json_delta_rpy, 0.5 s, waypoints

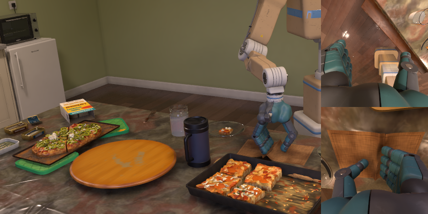R 457 -444 27, 0 0 -100, -59 -81 0, 37, tips 0 -33 180, 43 30 184, 14 30 184, -14 30 184, -43 30 184. L 653 241 287, 0 0 -100, 0 -100 0, 156, tips 0 97 180, 43 -93 183, 14 -93 183, -14 -93 183, -43 -93 183. Camera 1952 -1021 728, -95 10 -31, 13 99 -9

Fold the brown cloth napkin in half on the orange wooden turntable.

{"right": {"position": {"x": 3.0, "y": 4.5, "z": -3.9}, "rotation": {"roll": -0.1, "pitch": 0.0, "yaw": -0.1}, "grip": 0.02, "thumb": {"thumb_x": 0.0, "thumb_y": 24.0, "thumb_z": -7.8}, "index": {"index_x": 0.0, "index_y": -11.8, "index_z": -2.7}, "middle": {"middle_x": 0.0, "middle_y": -11.8, "middle_z": -2.7}, "ring": {"ring_x": 0.0, "ring_y": -11.8, "ring_z": -2.7}, "little": {"little_x": 0.0, "little_y": -11.8, "little_z": -2.7}}, "left": {"position": {"x": 0.4, "y": -0.4, "z": -0.1}}}
